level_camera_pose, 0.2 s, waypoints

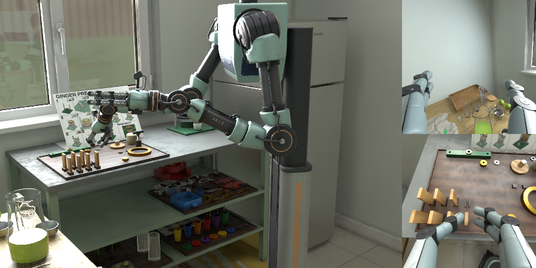R -446 532 1852, -35 82 45, 74 -5 67, 16, tips 0 -17 145, 12 16 146, -12 16 147. L -302 232 1282, -99 -8 -10, -11 18 98, 126, tips 0 75 145, 12 -74 147, -12 -74 147. Base. Camera 650, 0 26 97, 100 1 0
R389633713465582545574495567016t500500500i500500500m500500500 L425558571401492490489518598126t500500500i500500500m500500500 B500500500

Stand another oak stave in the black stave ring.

R388636712466582545580500560016t500501500
